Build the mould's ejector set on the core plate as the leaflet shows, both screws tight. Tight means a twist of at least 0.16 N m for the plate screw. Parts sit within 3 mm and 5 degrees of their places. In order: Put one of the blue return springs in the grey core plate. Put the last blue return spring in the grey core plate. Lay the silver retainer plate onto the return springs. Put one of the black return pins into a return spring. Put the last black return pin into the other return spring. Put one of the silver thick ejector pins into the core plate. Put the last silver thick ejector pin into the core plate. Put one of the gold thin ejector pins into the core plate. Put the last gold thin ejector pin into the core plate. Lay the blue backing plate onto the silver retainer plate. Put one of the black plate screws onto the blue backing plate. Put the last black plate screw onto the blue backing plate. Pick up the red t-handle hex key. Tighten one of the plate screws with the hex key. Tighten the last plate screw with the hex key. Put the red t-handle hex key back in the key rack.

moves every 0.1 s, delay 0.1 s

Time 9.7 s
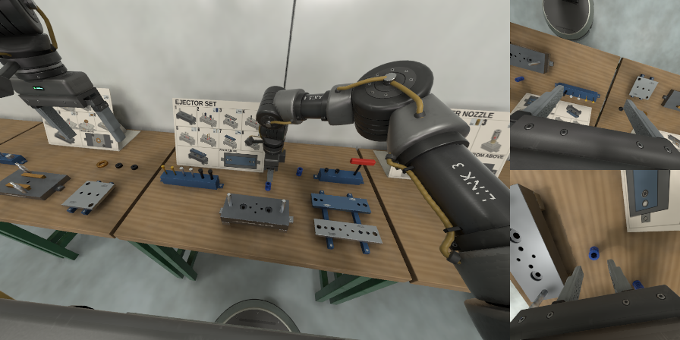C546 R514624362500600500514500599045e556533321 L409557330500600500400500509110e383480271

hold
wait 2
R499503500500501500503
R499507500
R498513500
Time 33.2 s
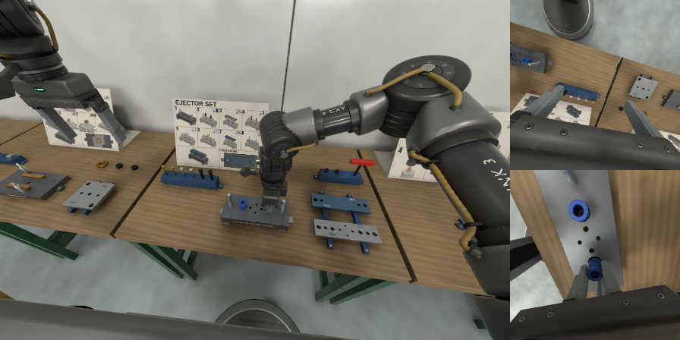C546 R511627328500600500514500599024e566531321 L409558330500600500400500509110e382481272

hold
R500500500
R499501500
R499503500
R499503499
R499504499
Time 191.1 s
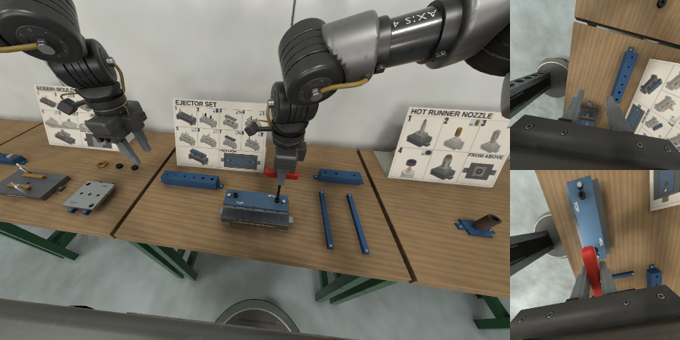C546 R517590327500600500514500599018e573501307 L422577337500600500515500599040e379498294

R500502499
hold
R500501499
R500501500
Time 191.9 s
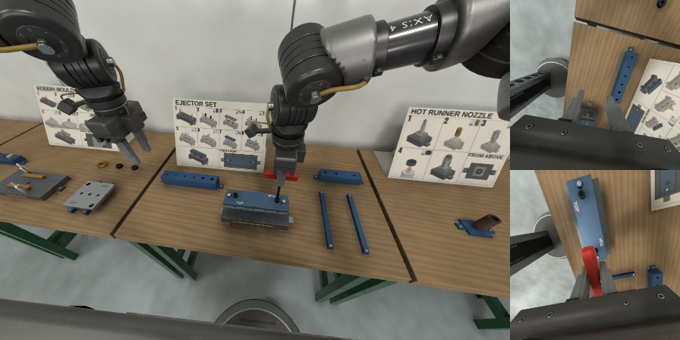C546 R517591327500600500514500599018e573502308 L422577337500600500515500599040e379498294

hold
R500501500
R500501499
R500502499
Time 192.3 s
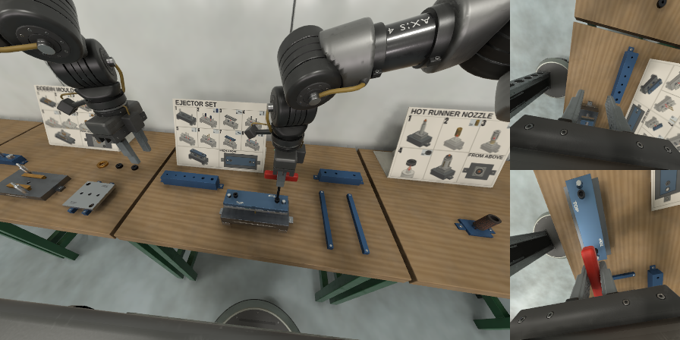C546 R517592327500600500514500599018e573502308 L422577337500600500515500599040e379498294

hold
R500499500
hold
hold
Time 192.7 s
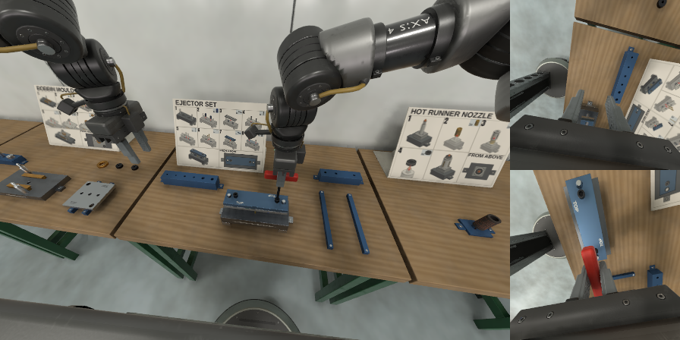C546 R517592327500600500514500599018e573502308 L422577337500600500515500599040e379498294

hold
hold
R500500500
R500501500
R500502500
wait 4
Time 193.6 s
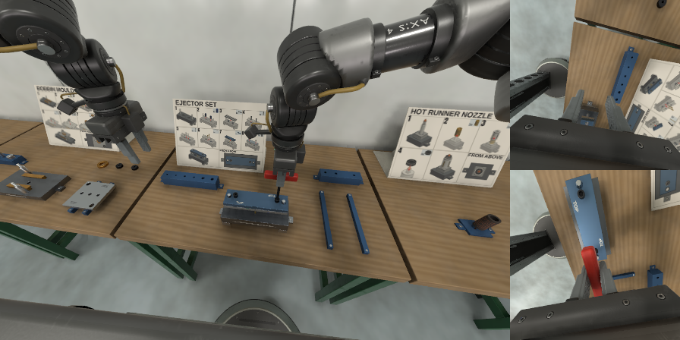C546 R517592327501600500514500599018e573502308 L422577337500600500515500599040e379498294

R499502500
hold
R500501500
hold
hold
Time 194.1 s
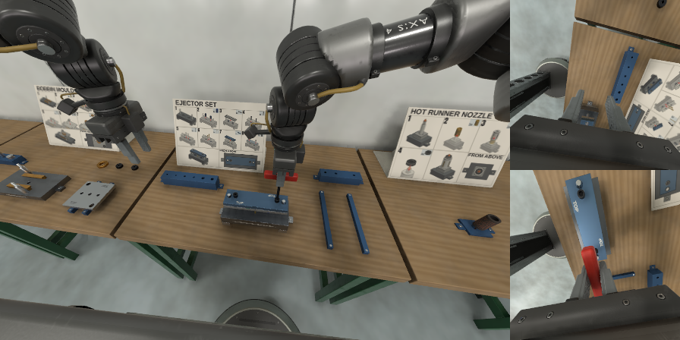C546 R517592327501600500514500599018e573502309 L422577337500600500515500599040e379498294

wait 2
R501502500
hold
R501501500
hold
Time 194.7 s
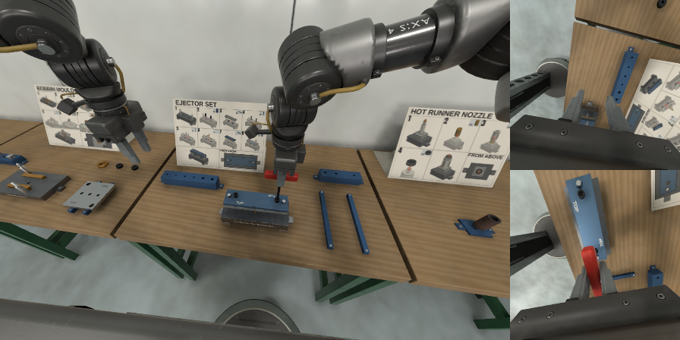C546 R517592327500600500514500599018e573503309 L422577337500600500515500599040e379498294

R500501500
hold
R500502500
hold
R500501500
hold
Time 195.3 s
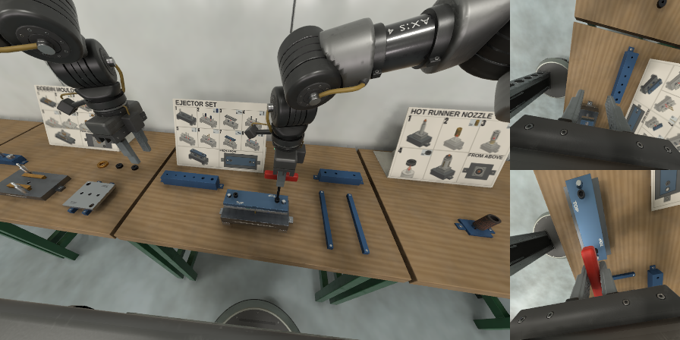C546 R517592327500600500514500599018e573503308 L422577337500600500515500599040e379498294

hold
R500502500
hold
R500501500
hold
R500501499
hold
R500502499
hold
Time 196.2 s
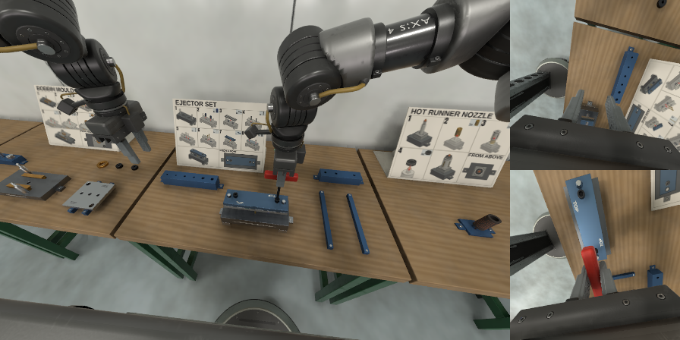C546 R517592327500600500514500599018e573502308 L422577337500600500515500599040e379498294

R500501499
R500501500
hold
R500502500
hold
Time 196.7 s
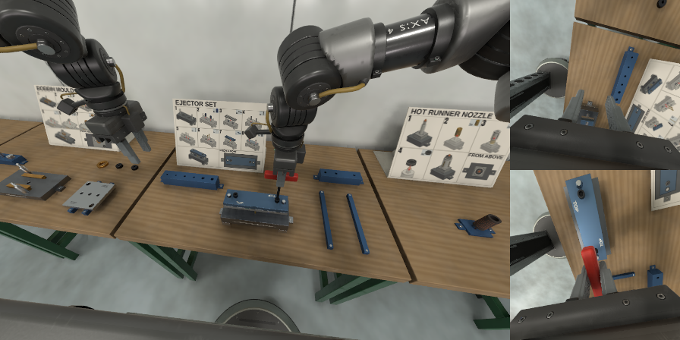C546 R517592327500600500514500599018e573503308 L422577337500600500515500599040e379498294

R500501500
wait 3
R500499500
R500498500
R500497500
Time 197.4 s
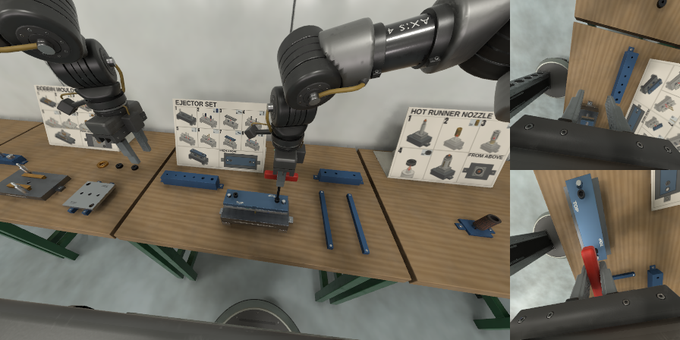C546 R517592327500600500514500599018e573503308 L422577337500600500515500599040e379498294

R500497500
hold
R500498499
hold
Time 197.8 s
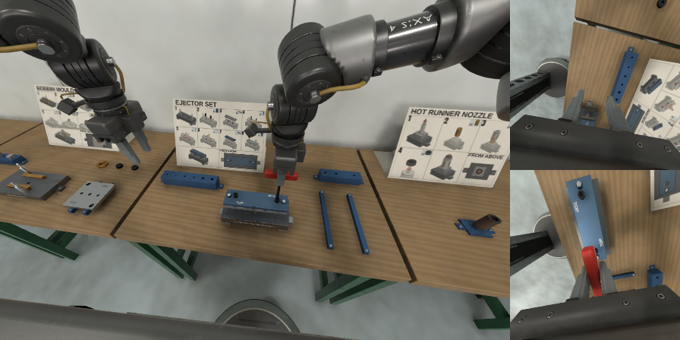C546 R517591327500600500514500599018e573502308 L422577337500600500515500599040e379498294

hold
R500500501499500500500
hold
hold
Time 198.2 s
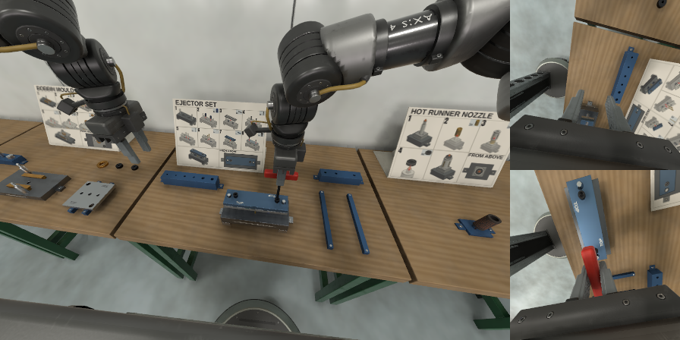C546 R517591327500600499514501599018e573502308 L422577337500600500515500599040e379498294

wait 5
R501499499
hold
hold
R501500500
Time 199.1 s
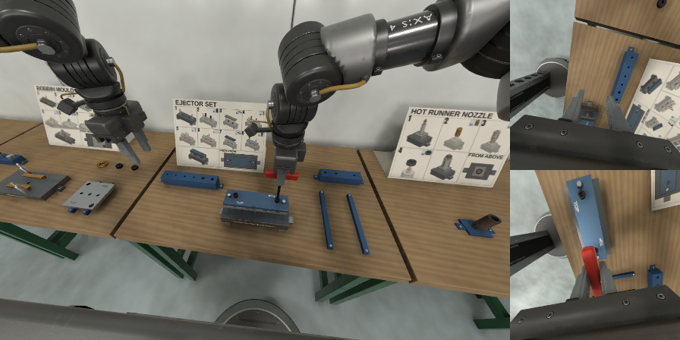C546 R517591327500600499514501599018e573502308 L422577337500600500515500599040e379498294

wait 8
R499499499
hold
hold
R500500500
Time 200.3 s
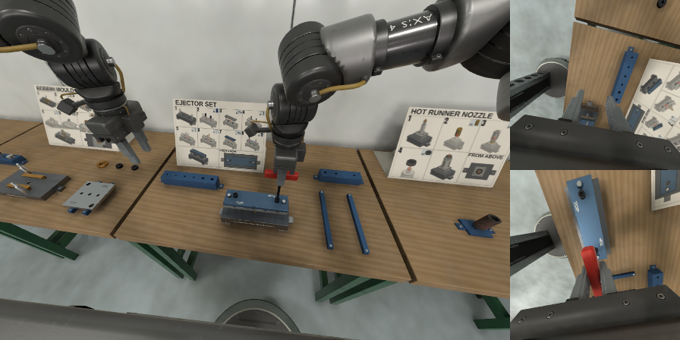C546 R517591327500600499514501599018e573502308 L422577337500600500515500599040e379498294

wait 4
R500500500
R501501500
R501502500
R501502500
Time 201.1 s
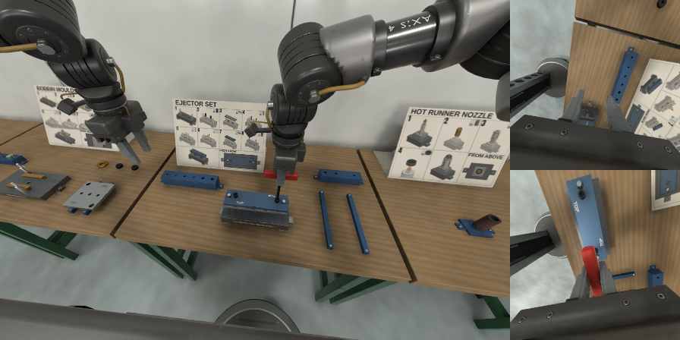C546 R517591327500600499514501599018e573502308 L422577337500600500515500599040e379498294

R500502499
R500502499
R500503499
R500499500
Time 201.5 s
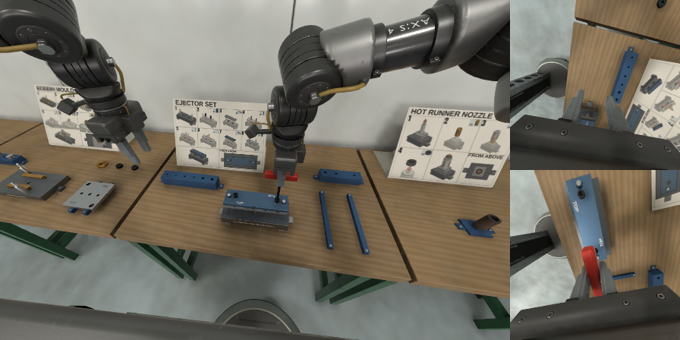C546 R517592327500600499514501599018e573503309 L422577337500600500515500599040e379498294

hold
hold
R500500500
hold
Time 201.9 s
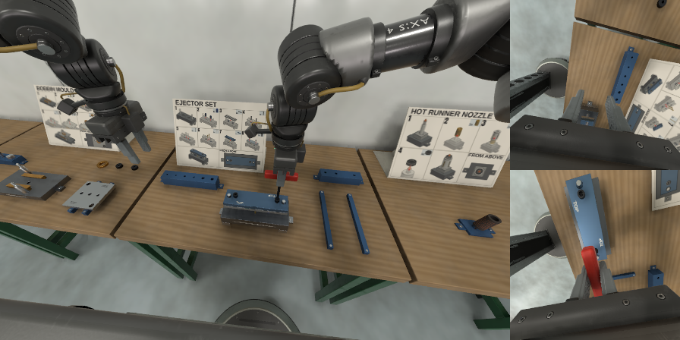C546 R517592327500600499514501599018e573503308 L422577337500600500515500599040e379498294

hold
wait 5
R500500499
R500501499
R500502500
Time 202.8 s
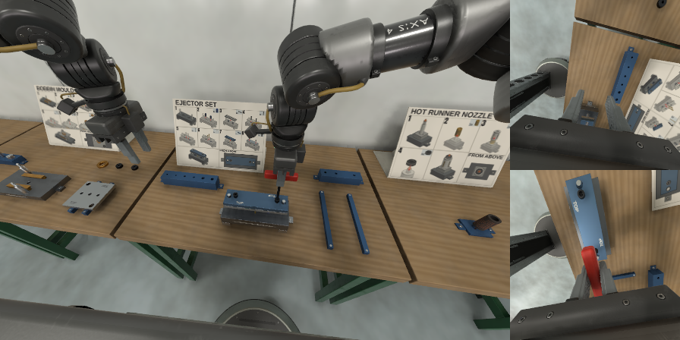C546 R517592327500600499514501599018e573503309 L422577337500600500515500599040e379498294

hold
R500502499500503500500
R500502499500507500500
R500501499500509500500
R500501500499509500500
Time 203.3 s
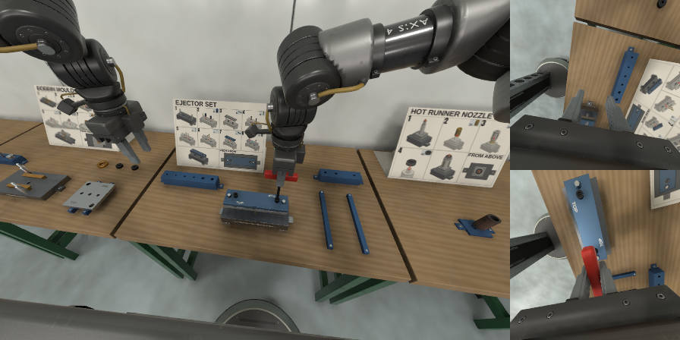C546 R517592327501600500518500598018e573503309 L422577337500600500515500599040e379498294

R500502500499509500500
R500502500499509500500
R500501500500509500500
R501501500500509501500
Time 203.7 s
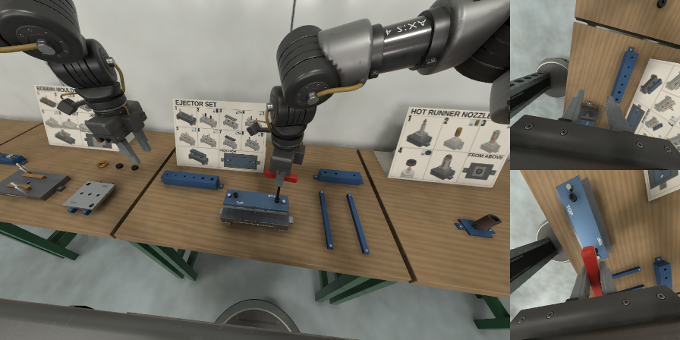C546 R517592327501600499530501596018e573504309 L422577337500600500515500599040e379498294

R501502500500510501500
R500502500500510500500
R500501499500509500500
R500501499500509500500
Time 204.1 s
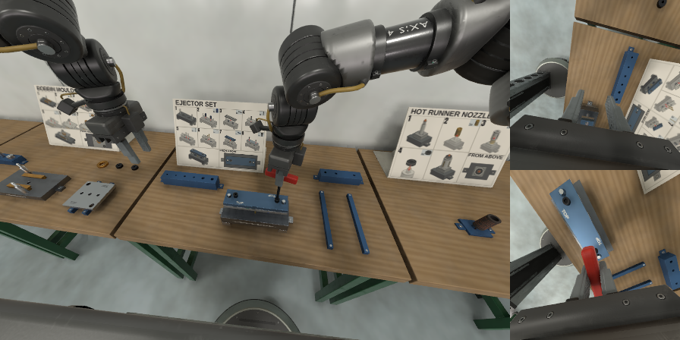C546 R517592327500600499541501591018e574504310 L422577337500600500515500599040e379498294

R500501500499509500500
R500502500499509500500
R500502500499509500500
R500501500500509500500
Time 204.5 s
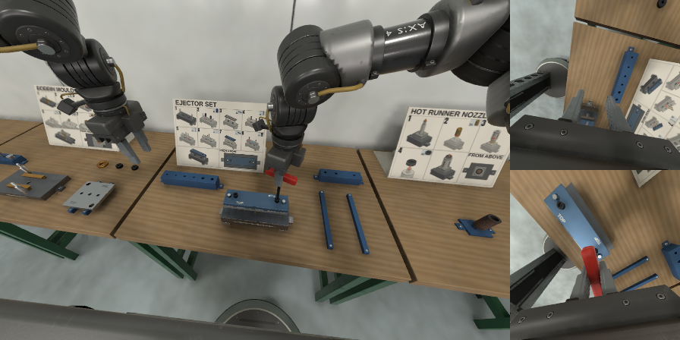C546 R517592327500600499551501586018e574505310 L422577337500600500515500599040e379498294

R500501500500509500500
R500501500500509500500
R500501500500509500500
R500501500500509500500
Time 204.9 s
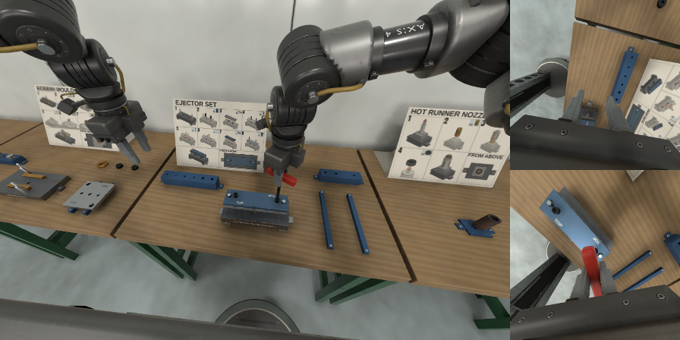C546 R517592327500600499562500579018e574505310 L422577337500600500515500599040e379498294

R501501500500509501500
R501502500500510501500
R500501500500510500500
R500501500500509500500
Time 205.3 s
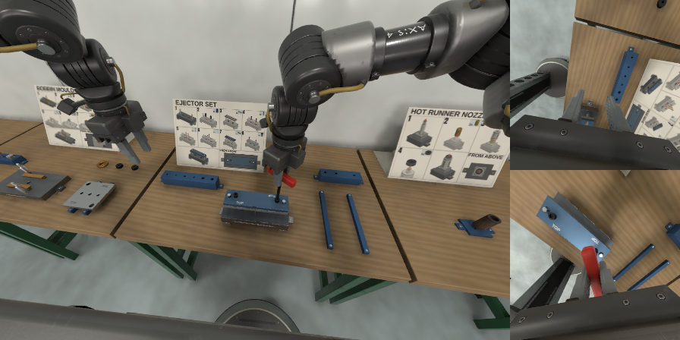C546 R517592327500600499571501570018e575506311 L422577337500600500515500599040e379498294

R500502500500509500500
R500502500500509500500
R500501500500509500500
R500501501499509500500
